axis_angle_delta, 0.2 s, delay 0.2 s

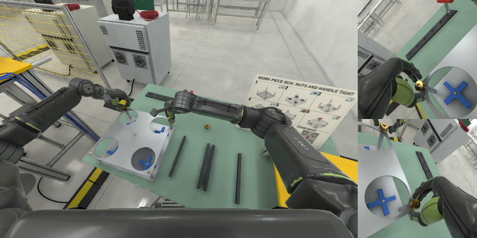R 484 43 108, -1 0 -100, 92 40 -1, 28, tips 15 25 125, 23 68 125, 6 68 125, -10 40 66, -21 39 60. L 564 305 109, 1 0 -100, -85 53 -1, 28, tips 15 -25 124, 23 -68 125, 6 -68 125, -10 -40 66, -21 -39 59. Base. Head 0 52. Camera 98 2 591, 62 0 -79, 0 -100 0

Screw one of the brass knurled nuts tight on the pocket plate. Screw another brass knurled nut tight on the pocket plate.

right position: 0.1 -0.1 -0.1; rotation: 0.01 0.00 1.00 42.1; gripper: 2.8; thumb: 0.0 0.0 0.0; index: 0.0 0.0 0.0; middle: 0.0 -0.1 0.0; ring: 0.0 0.0 0.0; little: 0.1 0.0 0.0
left position: 0.0 -0.1 -0.1; rotation: -0.01 0.02 1.00 39.0; gripper: 2.9; thumb: 0.0 0.0 0.0; index: 0.0 0.0 0.0; middle: 0.0 0.0 0.0; ring: 0.0 0.0 -0.1; little: 0.0 0.0 0.0
base: 0.0 0.0 0.0
